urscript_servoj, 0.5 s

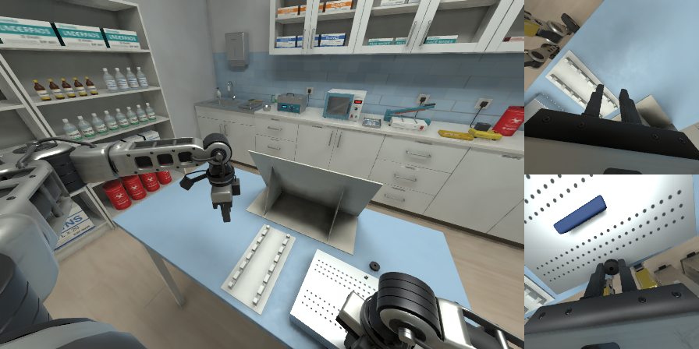R joints 50 33 -78 124 -124 98 104, 294 -85 56, -1 0 -100, -33 -94 0, 24. L joints 79 67 -83 112 -95 88 -11, 400 302 157, 0 0 -100, 82 57 0, 29. Torso joints 486. Base. Camera 119 41 539, 74 38 -55, 46 -89 0
servoj([0.8688, 0.5816, -1.3662, 2.1583, -2.1611, 1.7079, 1.8115]) # right
rq_move(198) # right
servoj([1.3752, 1.1734, -1.4529, 1.9517, -1.6618, 1.5421, -0.1872]) # left
rq_move(188) # left
set_torso([0.486])
set_base([0.000, 0.000, 0.0000])

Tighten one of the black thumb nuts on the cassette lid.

servoj([0.7528, 0.5533, -1.2463, 2.1562, -2.2289, 1.7908, 2.5366]) # right
rq_move(164) # right
servoj([1.3746, 1.1732, -1.4534, 1.9519, -1.6628, 1.5413, -0.1867]) # left
set_base([0.000, 0.000, -0.0003])
